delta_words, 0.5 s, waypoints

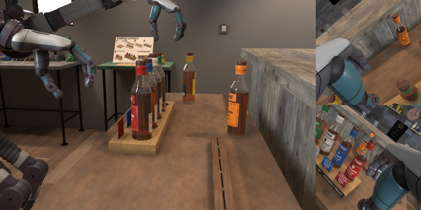R -219 137 729, 33 94 8, 91 -34 23, 60, tips 21 18 153, 30 98 155, 6 98 155. L 34 21 1149, 1 100 2, -97 1 24, 60, tips 22 -18 153, 30 -98 154, 6 -99 155. Camera 335, 0 25 97, 100 0 0

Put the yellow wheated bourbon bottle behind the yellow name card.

R right 0 tipaway 0 open 1t500500500i500500500 L right 39 down 5 away 68 cw 35 tipleft 1t500500500i500500500m500500500
